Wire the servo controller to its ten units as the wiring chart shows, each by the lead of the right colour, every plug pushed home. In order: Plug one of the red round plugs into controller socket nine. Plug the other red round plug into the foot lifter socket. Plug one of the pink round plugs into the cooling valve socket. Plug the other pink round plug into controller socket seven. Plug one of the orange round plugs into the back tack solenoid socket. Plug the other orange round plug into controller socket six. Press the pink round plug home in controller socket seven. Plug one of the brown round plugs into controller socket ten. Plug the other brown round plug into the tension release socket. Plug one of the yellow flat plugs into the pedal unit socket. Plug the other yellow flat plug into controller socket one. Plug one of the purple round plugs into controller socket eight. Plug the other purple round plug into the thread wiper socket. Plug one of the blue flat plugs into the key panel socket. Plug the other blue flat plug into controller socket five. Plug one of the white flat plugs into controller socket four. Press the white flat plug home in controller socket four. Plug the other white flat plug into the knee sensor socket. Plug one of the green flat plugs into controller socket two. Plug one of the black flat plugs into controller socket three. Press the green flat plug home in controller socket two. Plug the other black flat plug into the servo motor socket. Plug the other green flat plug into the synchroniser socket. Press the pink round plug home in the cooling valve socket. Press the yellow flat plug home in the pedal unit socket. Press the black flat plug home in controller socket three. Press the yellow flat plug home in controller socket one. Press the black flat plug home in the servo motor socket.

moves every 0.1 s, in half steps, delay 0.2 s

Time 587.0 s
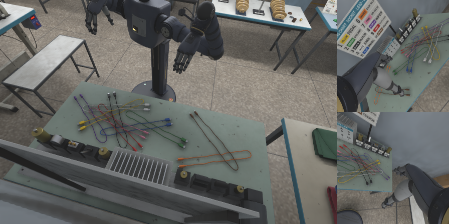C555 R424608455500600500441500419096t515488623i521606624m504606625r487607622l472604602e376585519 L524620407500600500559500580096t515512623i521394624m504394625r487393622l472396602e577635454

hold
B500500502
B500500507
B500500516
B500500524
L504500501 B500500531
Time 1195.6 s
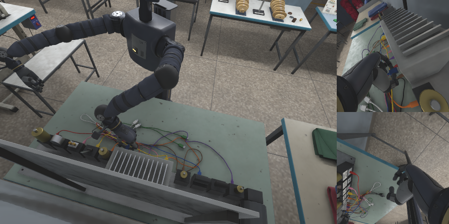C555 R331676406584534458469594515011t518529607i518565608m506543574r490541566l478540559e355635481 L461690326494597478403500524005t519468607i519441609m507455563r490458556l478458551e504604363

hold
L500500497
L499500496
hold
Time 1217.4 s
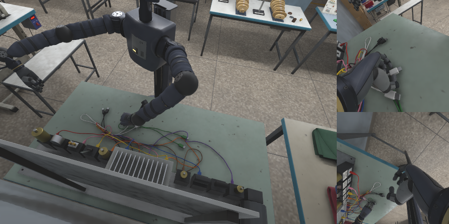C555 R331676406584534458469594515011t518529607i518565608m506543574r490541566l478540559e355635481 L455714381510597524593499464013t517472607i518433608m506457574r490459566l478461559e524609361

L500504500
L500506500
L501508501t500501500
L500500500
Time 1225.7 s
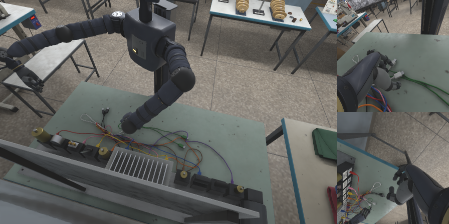C555 R331676406584534458469594515011t518529607i518565608m506543574r490541566l478540559e355635481 L464703370521597515557500418031t515485624i515422626m506457574r490460566l479461560e520606362

L500506500t500501500i500504500
L500506500t501490498i502514497m500500499r500500499l500500499
Lt500497500i500502500m500500501r499500500l500501500
L501502501t501488498i501511497m500500499r500500499l500500499
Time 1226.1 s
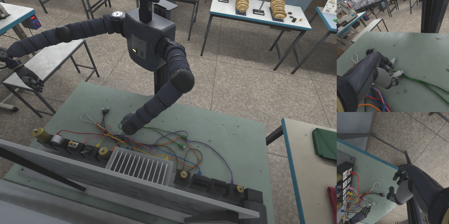C555 R331676406584534458469594515011t518529607i518565608m506543574r490541566l478540559e355635481 L464704370521597515557500418020t515478624i515431626m506457574r490460566l479461560e519607362

Lt500501501i499495501m500500501r500500501l500500501
Li499495501
hold
Lt500503500i500496500
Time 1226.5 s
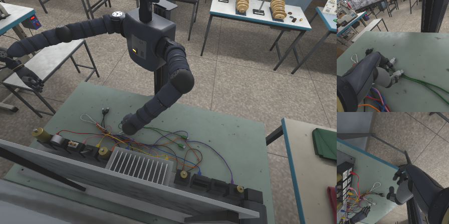C555 R331676406584534458469594515011t518529607i518565608m506543574r490541566l478540559e355635481 L464705370521597515557500418009t516471624i516437625m507457574r490460566l479461559e519607362

L500502500
L500506500500498500500t500502500
L501508501
L500508503
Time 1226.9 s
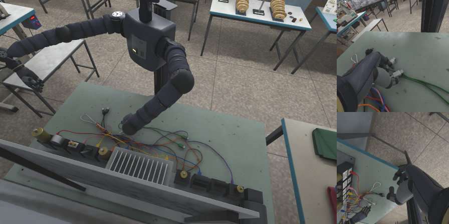C555 R331676406584534458469594515011t518529607i518565608m506543574r490541566l478540559e355635481 L464705370521597515558500418016t515475624i515431625m507457575r490460566l479461560e519607362

L499508501500498500500
L499508501
L501508501
L501508501
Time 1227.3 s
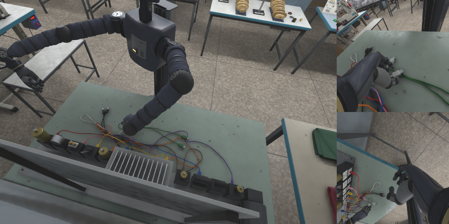C555 R331676406584534458469594515011t518529607i518565608m506543574r490541566l478540559e355635481 L464707370521597515559500419017t515476624i515431625m507457575r490460566l479461560e519608361

L500506500
L500506500
L500506500
L500508500
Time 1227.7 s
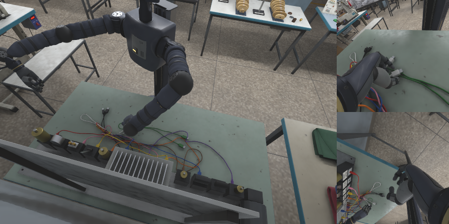C555 R331676406584534458469594515011t518529607i518565608m506543574r490541566l478540559e355635481 L464709370521597515559500419017t515476624i515431625m507457575r490460566l479461560e519609361

L500508500
L500506500
L499504501
hold
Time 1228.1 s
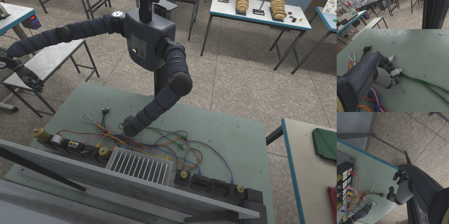C555 R331676406584534458469594515011t518529607i518565608m506543574r490541566l478540559e355635481 L464710370521597515559500419017t515476624i515431625m507457575r490460566l479461560e518610361

hold
hold
Lt500494500i500504500
hold
Lt500494500i500504500
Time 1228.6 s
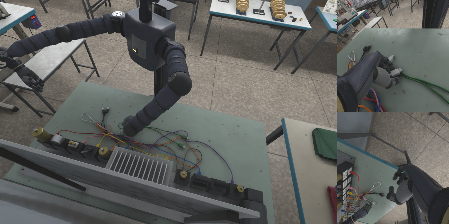C555 R331676406584534458469594515011t518529607i518565608m506543574r490541566l478540559e355635481 L464710370521597515559500419017t516476625i515432625m507457575r490460566l479461560e518610361

Lt499494500i500504500
Li500504500
Lt499494499i500505500
Lt499493499i500505500
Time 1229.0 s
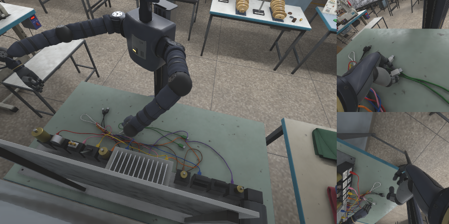C555 R331676406584534458469594515011t518529607i518565608m506543574r490541566l478540559e355635481 L464710370521597515559500419008t516470625i515437625m507457575r490460566l479461560e518610361

Lt499496500i500505500
Lt501489497i502511497m500500499r500499499l500500499
Lt502474490i504525490m500500497r500500497l501500497
L501502499t504463482i507536481
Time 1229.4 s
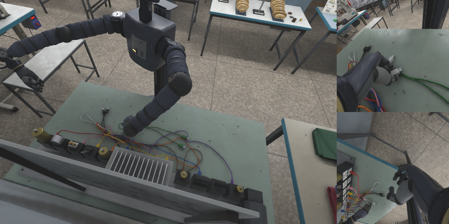C555 R331676406584534458469594515011t518529607i518565608m506543574r490541566l478540559e355635481 L464710371521597515559500419004t515467625i515439626m507457574r490460566l479461560e518610361

Lt503469486i500531485m500500497r500500497l501500497
Lt507473488i496527486m500500497r500500497l501500497
Lt511471487i502531484m500500497r500500497
Lt513466484i505535481m500500497r500500497l500500498
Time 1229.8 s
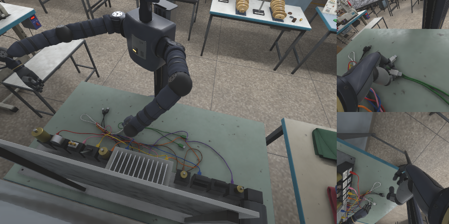C555 R331676406584534458469594515011t518529607i518565608m506543574r490541566l478540559e355635481 L464710371521597515559500419000t506463623i518441626m507457570r490460562l479461556e518610361

Lm500500497r500500497l500500498
Lm500500497l500500498
Lm500500497r499499498l500499498
hold
